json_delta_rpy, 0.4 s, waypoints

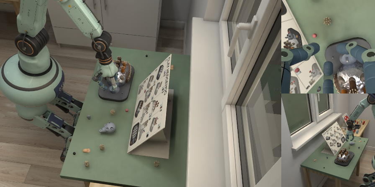R 349 -103 161, 13 -15 -98, -60 78 -20, 34, tips 0 -25 147, 21 13 147, -21 13 147. Base. Camera 583 -963 1210, -7 62 -78, 99 13 2

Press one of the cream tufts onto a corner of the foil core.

{"arm": {"position": {"x": 8.2, "y": -46.1, "z": -54.8}, "rotation": {"roll": -1.8, "pitch": -0.8, "yaw": -1.9}, "grip": 0.25, "thumb": {"thumb_x": 0.0, "thumb_y": -1.0, "thumb_z": 0.0}, "index": {"index_x": 1.0, "index_y": 0.0, "index_z": 0.0}, "middle": {"middle_x": -1.4, "middle_y": 0.5, "middle_z": 0.0}}}
